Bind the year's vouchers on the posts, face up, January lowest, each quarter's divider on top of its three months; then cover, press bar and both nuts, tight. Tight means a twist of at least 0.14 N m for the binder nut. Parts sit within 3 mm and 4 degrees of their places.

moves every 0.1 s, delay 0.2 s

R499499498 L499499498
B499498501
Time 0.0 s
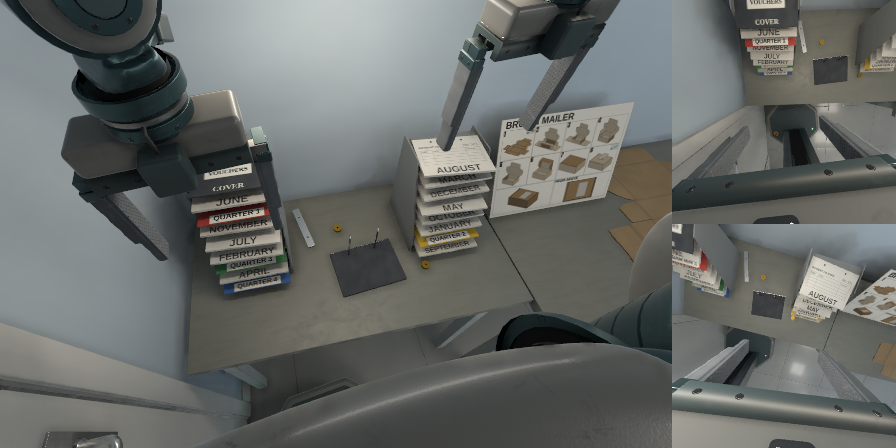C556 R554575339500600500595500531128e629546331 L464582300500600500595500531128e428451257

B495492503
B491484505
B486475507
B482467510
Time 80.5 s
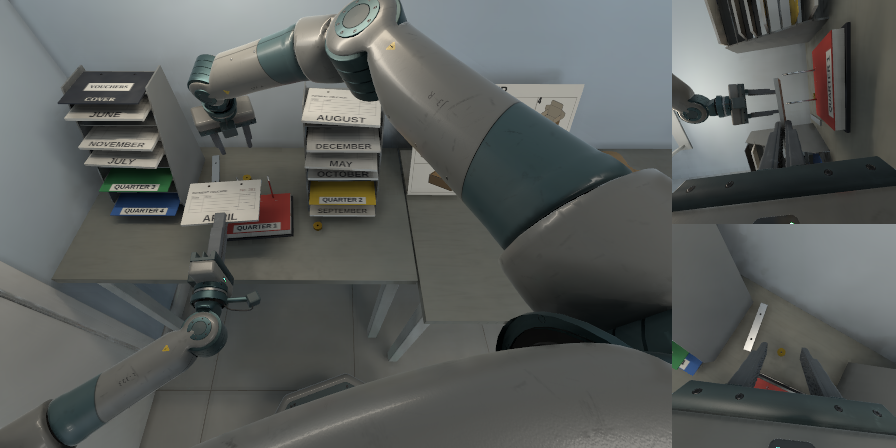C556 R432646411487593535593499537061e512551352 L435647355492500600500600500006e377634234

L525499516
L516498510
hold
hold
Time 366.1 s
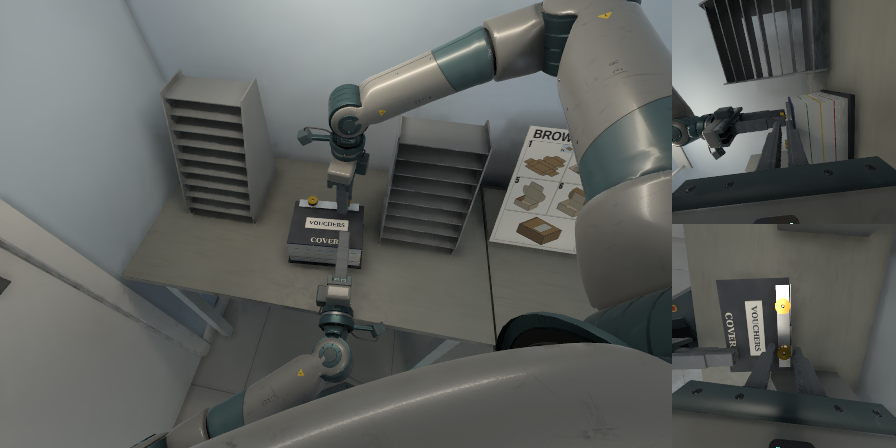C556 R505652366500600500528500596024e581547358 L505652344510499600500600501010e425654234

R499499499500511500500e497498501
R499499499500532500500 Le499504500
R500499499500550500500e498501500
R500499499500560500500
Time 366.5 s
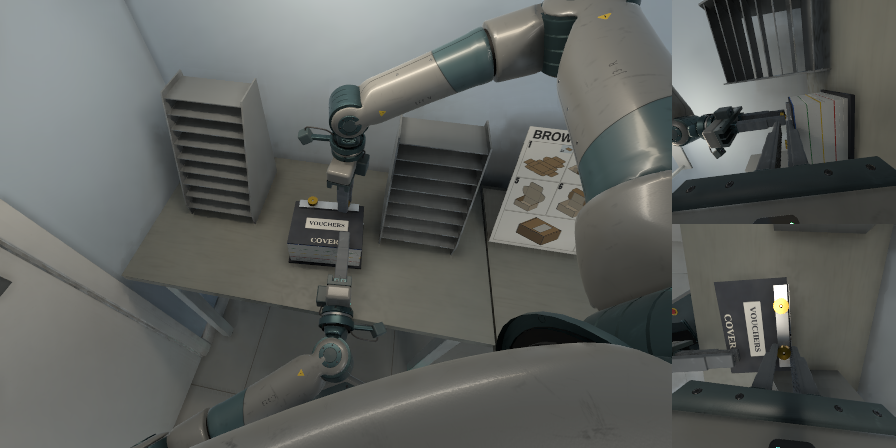C556 R505653366500600500541500591023e581548358 L505653344510499600500600501010e425654234

R500499499500562500500
R500499499500563500500
R500499498500563500500e500503500
R500499498499563500500 Le499496500
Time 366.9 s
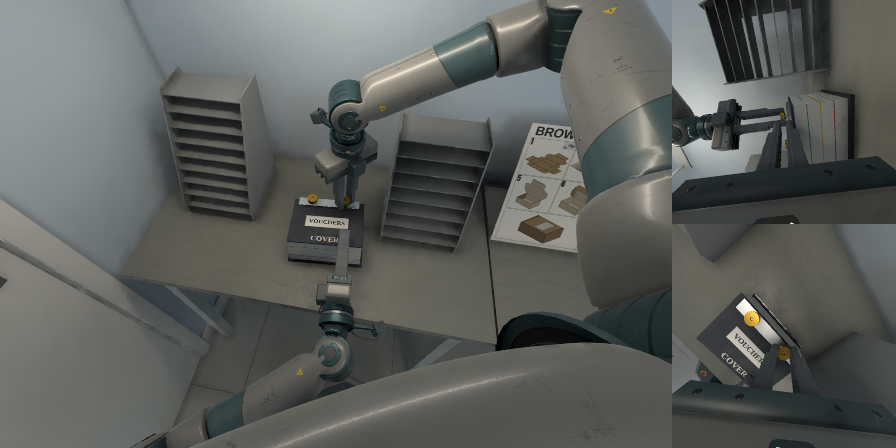C556 R505650366500600500587500549022e581545358 L505650344510499600500600501010e425654234

R499499498499563500500
R499499498500563500500
R499499498500563500500
R499499498500563501500
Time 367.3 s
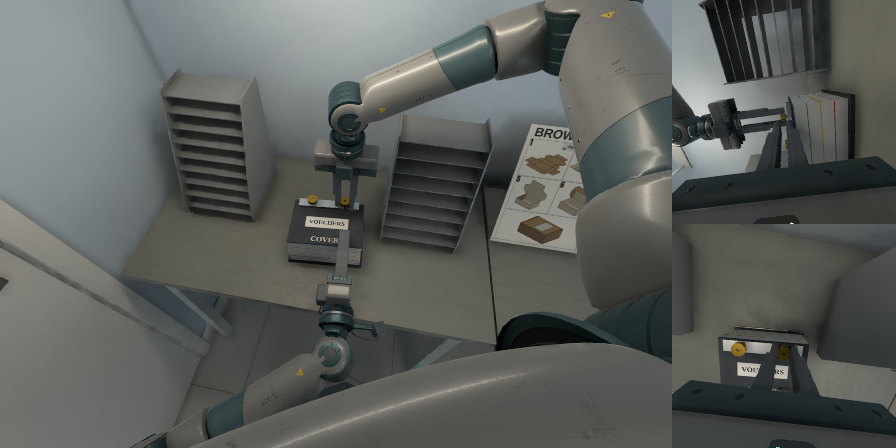C556 R505651366500600500594500465022e581547358 L505651344510499600500600501010e425654234

R499499498500563501500
R499499498500563501500e502505500
R499499498500563501500
R499499499500563500500
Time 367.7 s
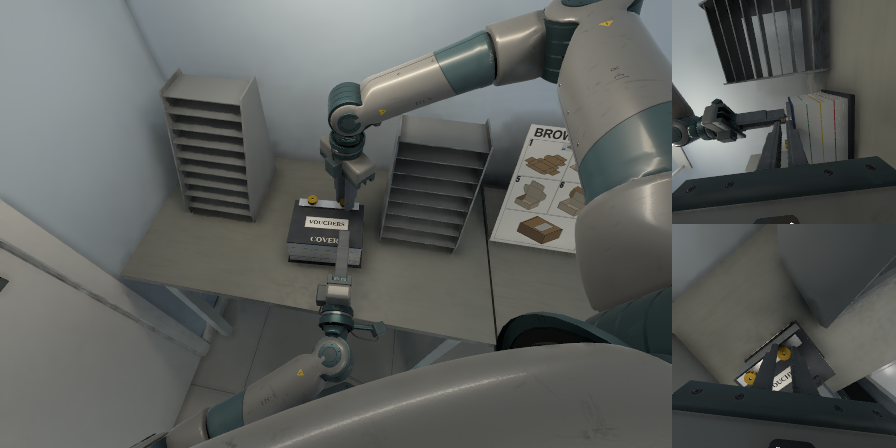C556 R505651366500600500552500414022e582549357 L505651344510499600500600501010e425654234

R498499499500563501500
R498499499500563501500e501505500
R498499499500563501500 Le499500500
R498499499500563500500
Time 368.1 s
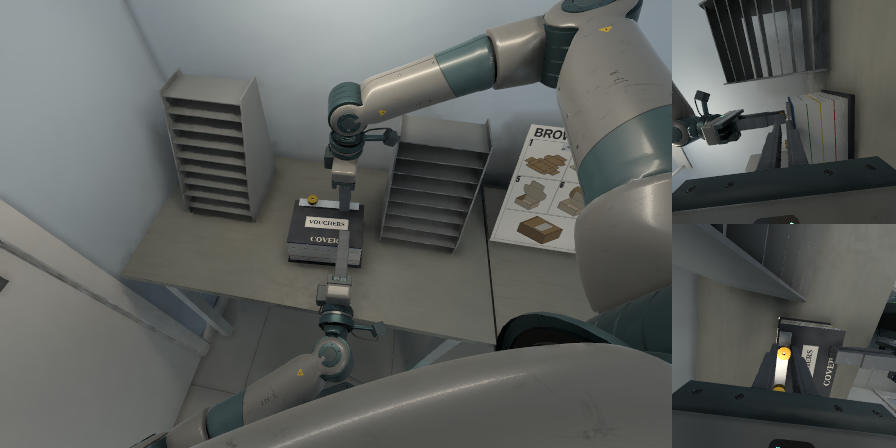C556 R505651366500600500478500402022e583551357 L505651344510499600500600501010e425654234

R498499500500563500500
R498499500500563500500
R498499500501563500500
R499499500501563500500e502506499
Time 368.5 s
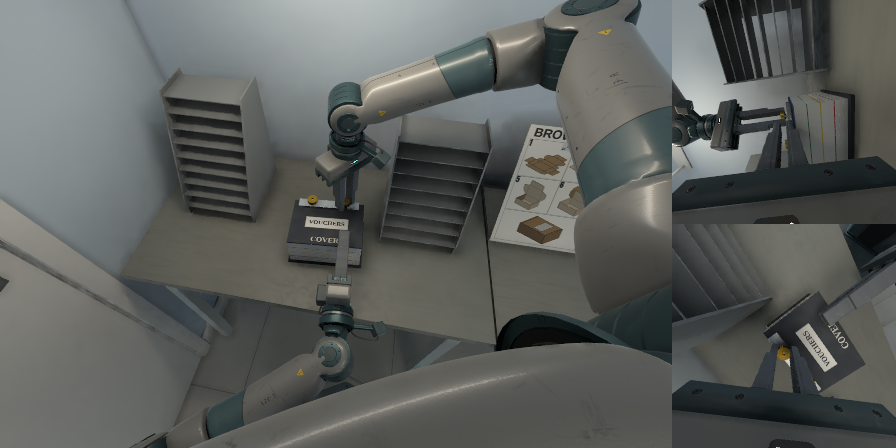C556 R505651366500600500416500445022e583552357 L505651344510499600500600501010e425654234

R499499500501563500500 Le500500500
R499499500500563500500e501504500
R499499500500563500500 Le499504500
R499499500501563500500
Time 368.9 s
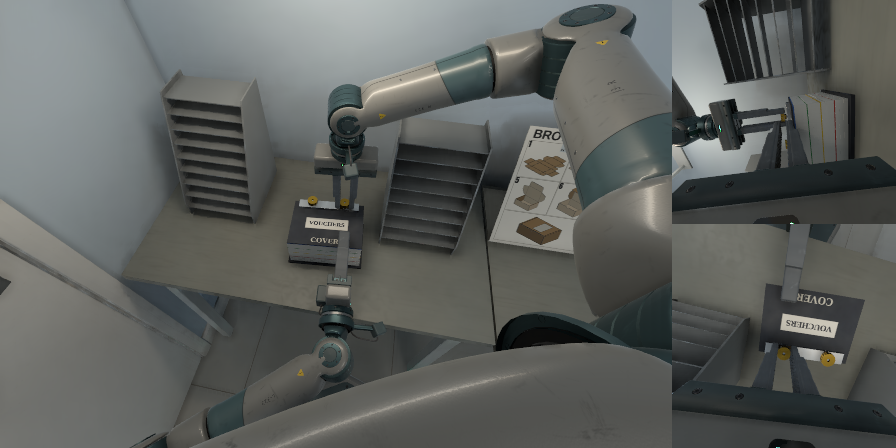C556 R505652366500600500402500519022e584555357 L505651344510499600500600501010e425654234

R499499500501551500500
R499499500500531500500
hold
hold
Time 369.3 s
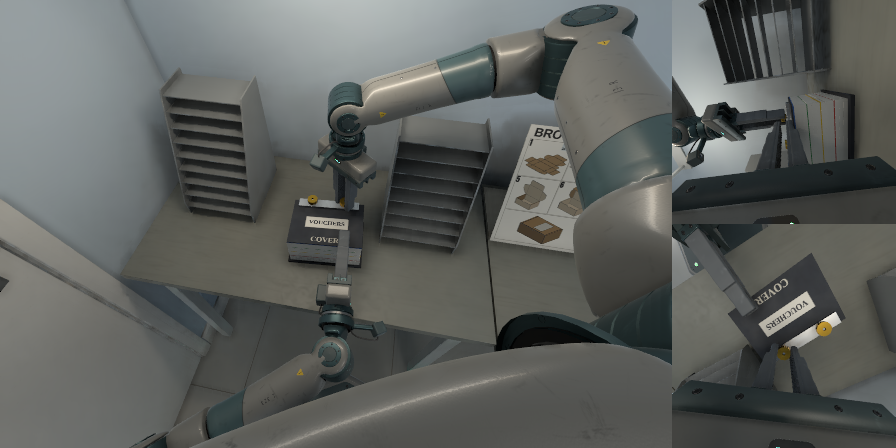C556 R505651366500600500436500577022e584555357 L505651344510499600500600501010e425654234

hold
hold
R500499500501500500515
R500499500501500500513
R500499499
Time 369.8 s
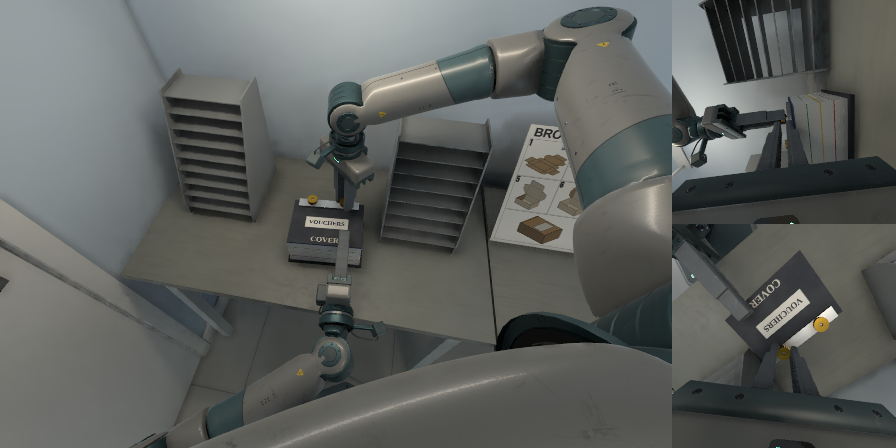C556 R505651366500600500441500581022e585556357 L505651344510499600500600501010e425654234

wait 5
R500500499
hold
hold
R500499499500478500500
R500499499500455500500
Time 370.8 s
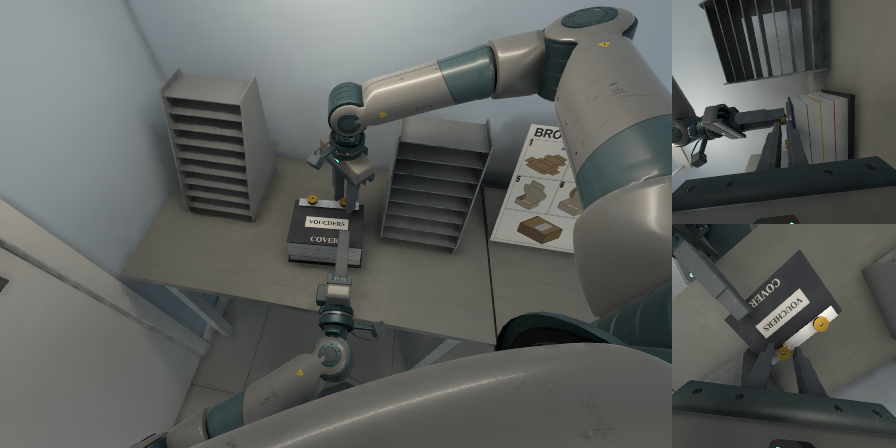C556 R505651366500600500441500581035e585556357 L505651344510499600500600501010e425654234

R500499499500439500500
R500499499500435500500e497494501
R499499499500434500500
R499499499500434500500
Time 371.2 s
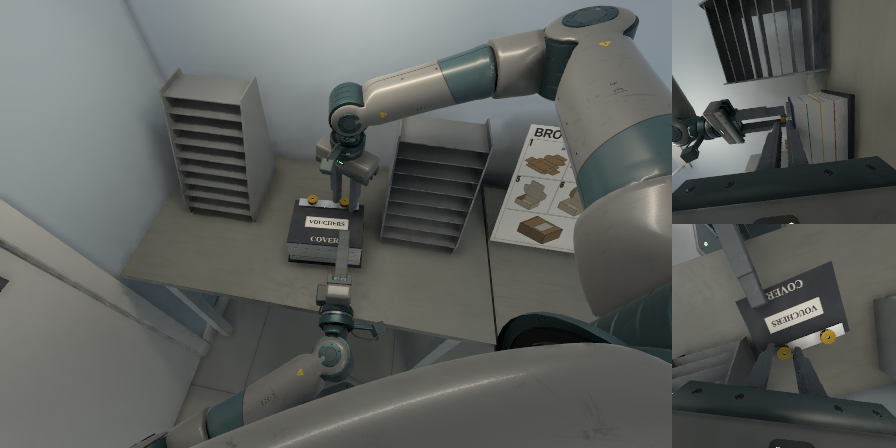C556 R505651366500600500409500541035e585555357 L505651344510499600500600501010e425654234

R499500499500434500500
R500499499500434500500e496494501
R499499499501434500500 Le499502500
R499499499501435500500e496492501
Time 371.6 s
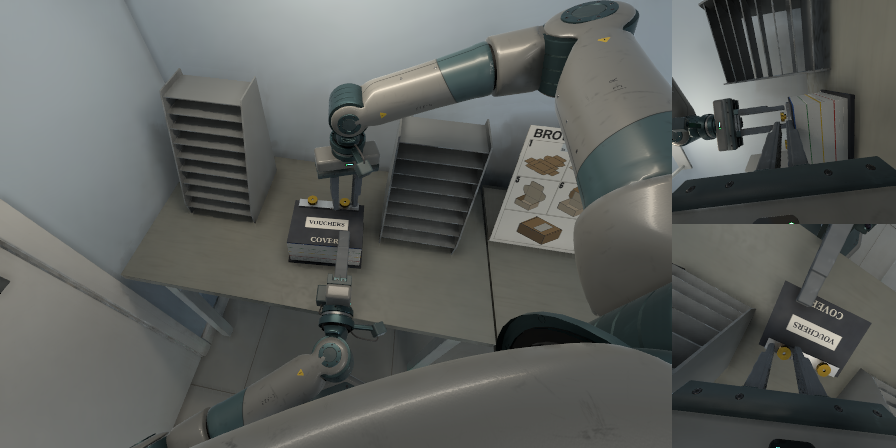C556 R505652366500600500404500472035e584554357 L505651344510499600500600501010e425654234

R499500499500435500500 Le499506500
R499498500500434500500e496493501
R500500499500434500500 Le499506500
R500498499500434500500e497493501
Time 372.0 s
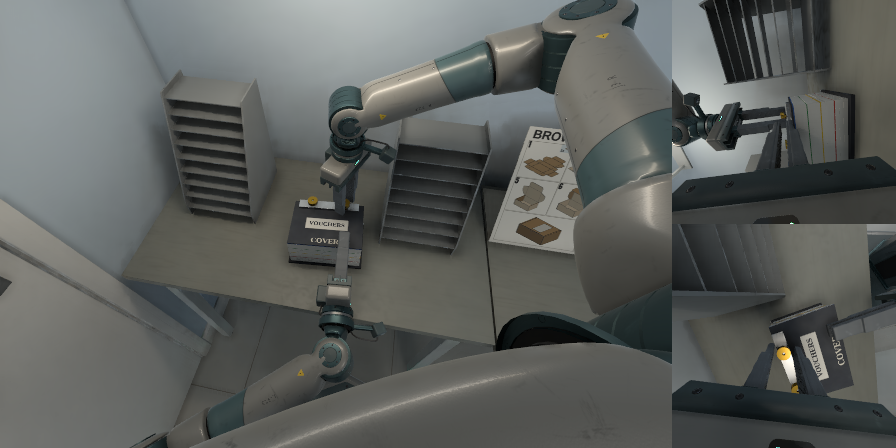C556 R505653366500600500453500412035e583553357 L505652344510499600500600501010e425654234

R500499498500434500500
R500498499500434500500
R500499499500434500500
R500500499500435499500e496495501
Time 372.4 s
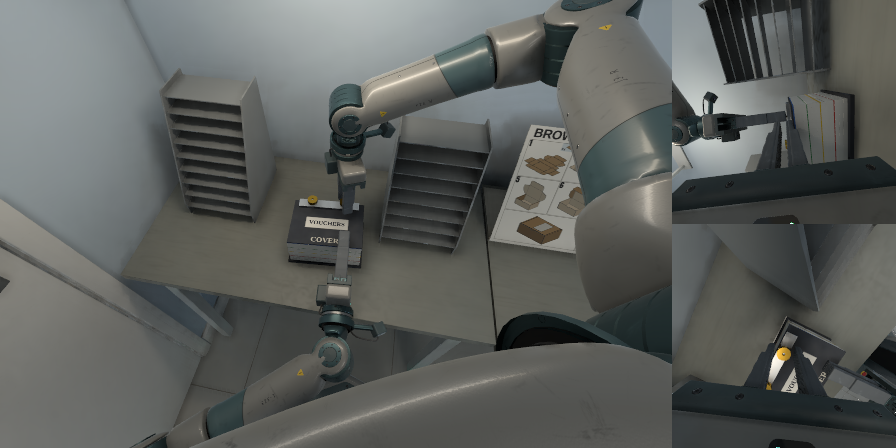C556 R505652366500600500531500405035e583550357 L505651344510499600500600501010e425654234

R500499499500435500500
R499499499500438500500
R499499499500456500500
hold
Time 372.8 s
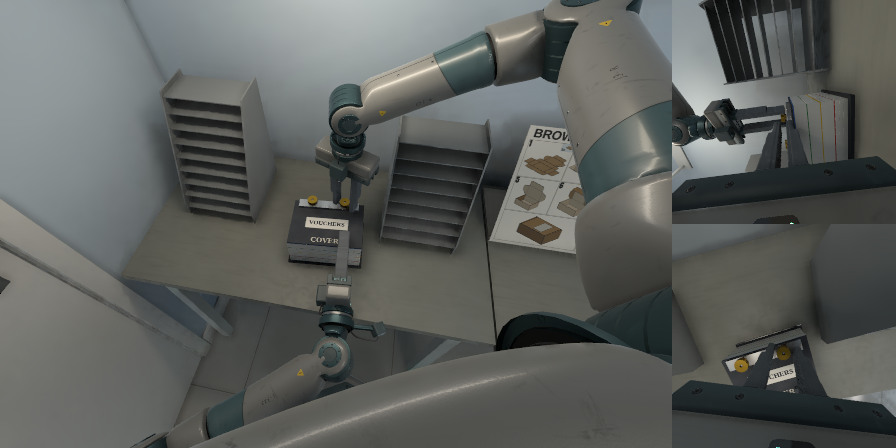C556 R505652366500600500590500456035e582549358 L505651344510499600500600501010e425654234

hold
hold
hold
R500499499501481500500e497496501
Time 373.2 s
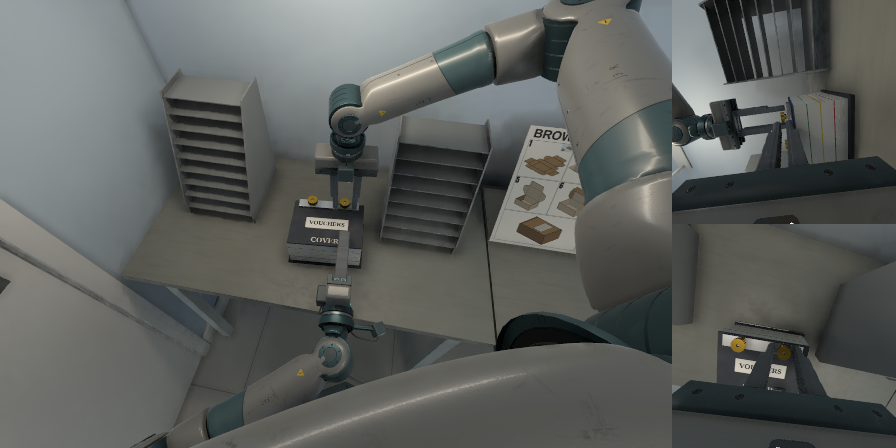C556 R505652366500600500600500493035e582549358 L505651344510499600500600501010e425654234

R500499499501462500500 Le499502500
R500499499500448500500e497495501
R500500499500445500500 Le499506501
R499498500500444500500e496495501
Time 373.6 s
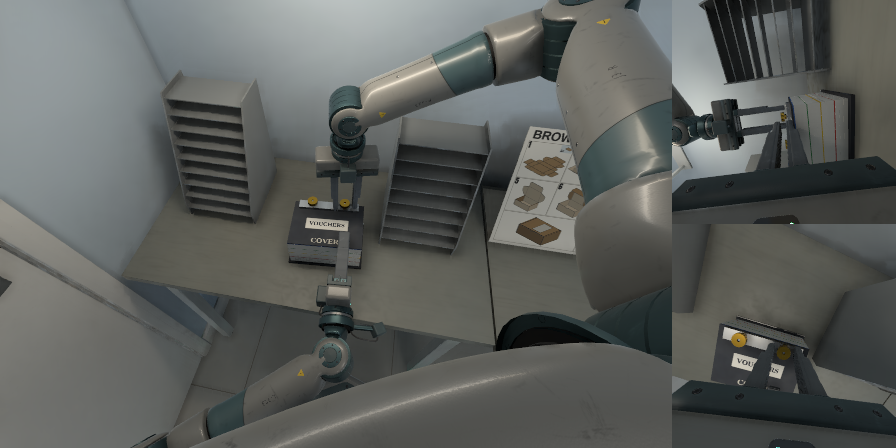C556 R505653366500600500599500512035e582548358 L505652344510499600500600501010e425654234

R500500499500444500500 Le499506500
R499498499500444500500
R500500499500448499500e496497501
R499498499501464500500 Le499501500
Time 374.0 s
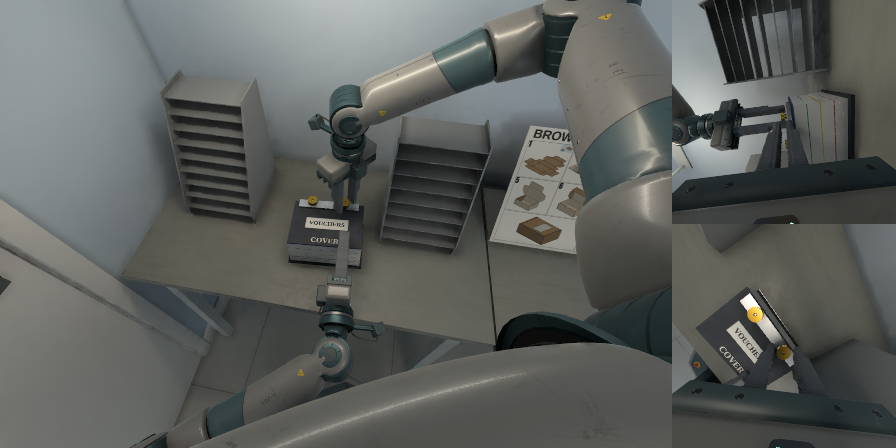C556 R505652366499600500570501572035e581547358 L505652344510499600500600501010e425654234

R499498499501481500500
hold
R500499499500499500465
hold
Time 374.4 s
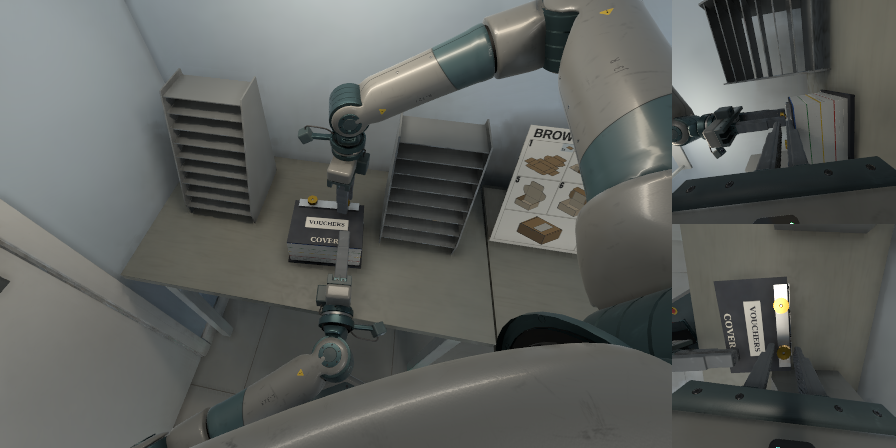C556 R505651366500600500528500596035e581545358 L505651344510499600500600501009e425654234

hold
hold
R499500499500504500500
R499500499500522500500
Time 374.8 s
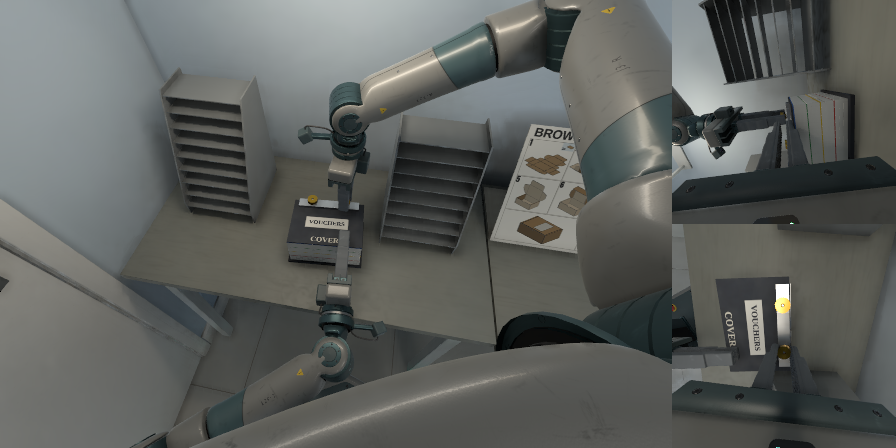C556 R505651366500600500527500596022e581545358 L505651344510499600500600501010e425654234

R499500499500543500500e498501501
R499500499500558500500 Le499500500
R499500499500563500500e499502500
R500500500500564500500 Le499506500
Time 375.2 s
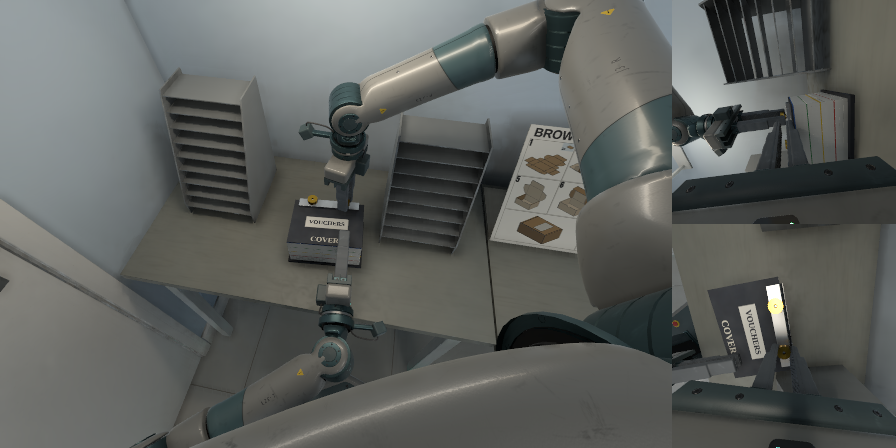C556 R505652366500600500548500588022e581546358 L505651344510499600500600501010e425654234

R500499500500565500500
R500499500500565500500
R500499500500565500500
R500499500500565500500
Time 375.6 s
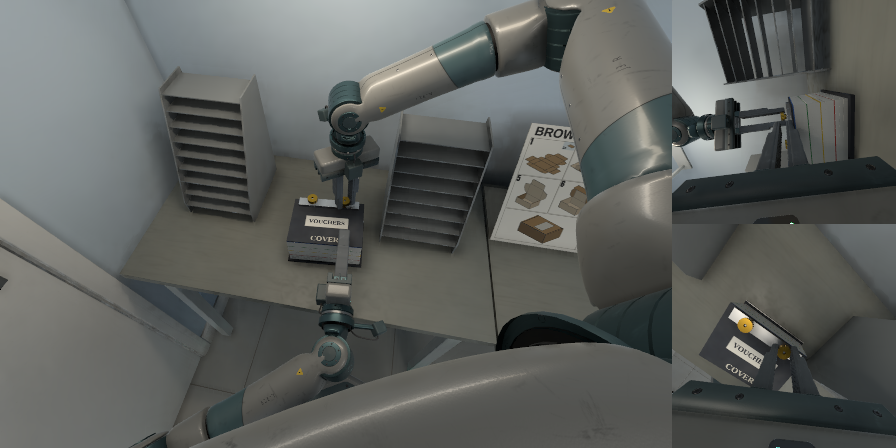C556 R505651366500600500596500529022e581545358 L505650344510499600500600501010e425654234

R500499500500565500500
R500499500500564501500e502505499
R500499500500564501500 Le499500500
R500499500500565500500
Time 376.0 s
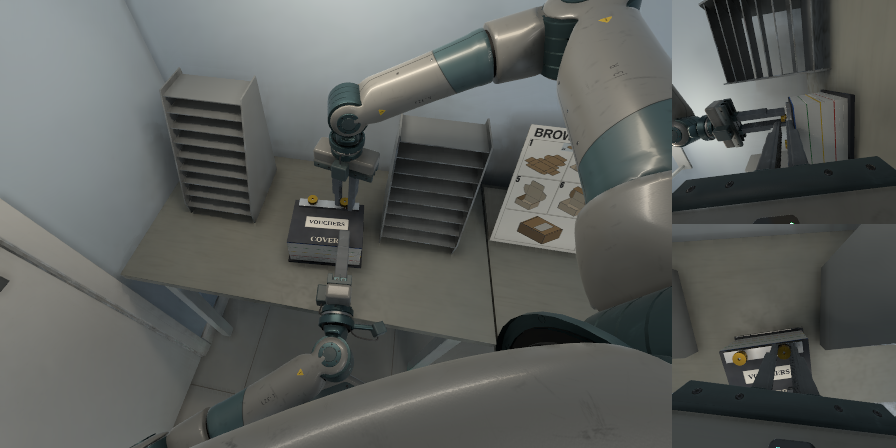C556 R505651366500600500588500452022e582548358 L505651344510499600500600501010e425654234

R500499500500561500500
R500499500500543500500
R501499500500522500500
hold
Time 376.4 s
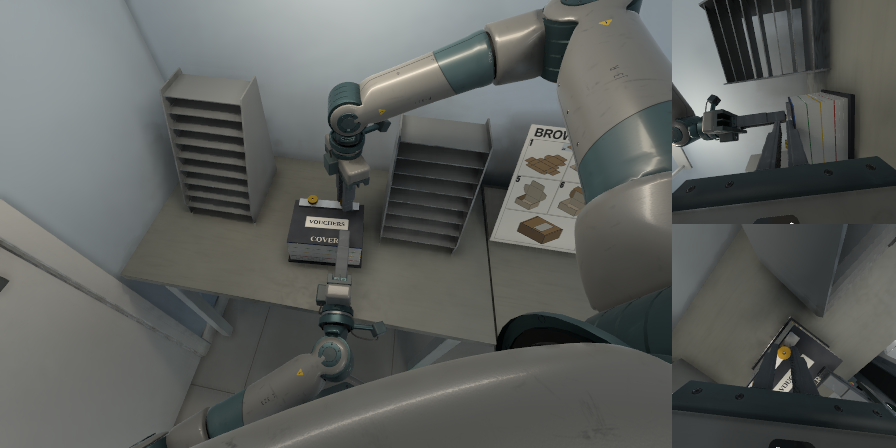C556 R505651366500600500529500404022e582549358 L505651344510499600500600501010e425654234

hold
hold
R501499499500512500500
R500499500500524500500
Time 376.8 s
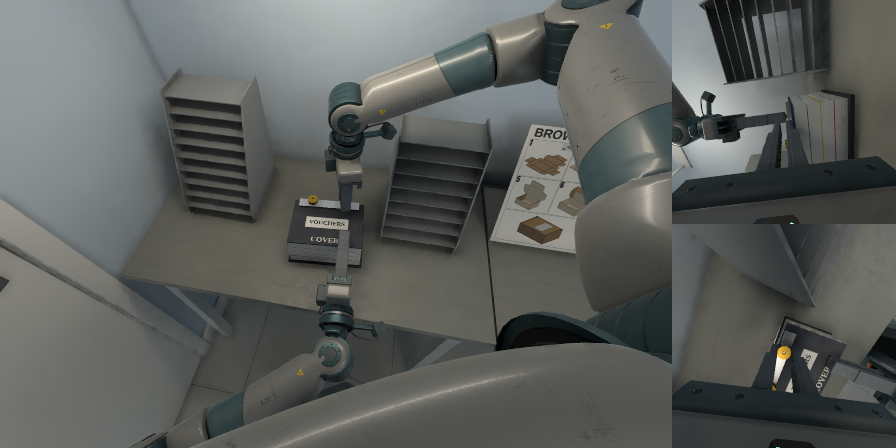C556 R505651366500600500510500401022e583550358 L505651344510499600500600501010e425654234

R500499500500533500500
R500499499500533500500
R500499499501524500500
hold
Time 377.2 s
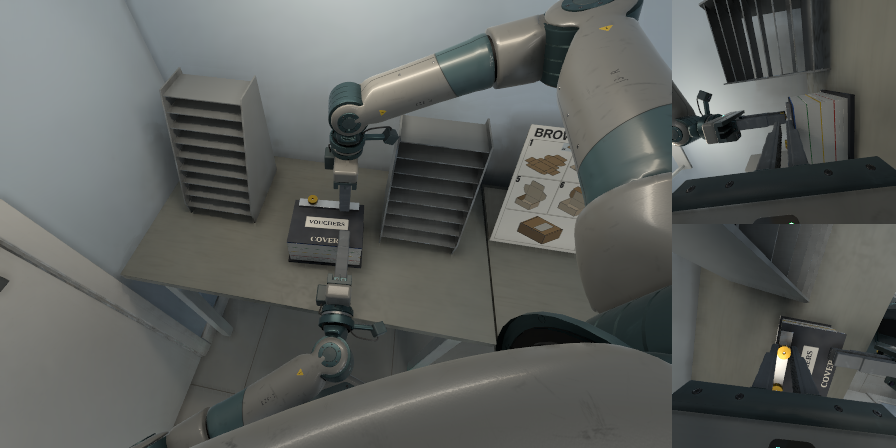C556 R505651366500600500488500401022e583551357 L505651344510499600500600501010e425654234

hold
hold
hold
R500499499500513500500e498499501
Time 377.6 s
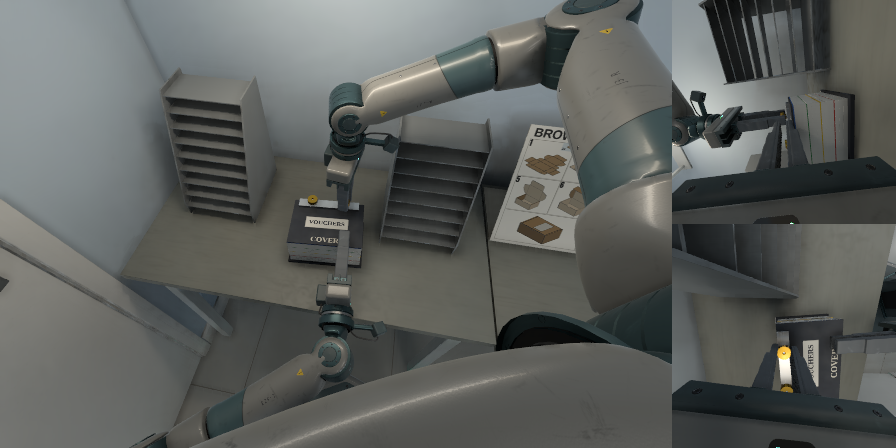C556 R505651366500600501469500405022e584552357 L505651344510499600500600501010e425654234

R500499499500525500500 Le500500500
R500499499500535500500
R499499499500535500500
R499499499500525500500
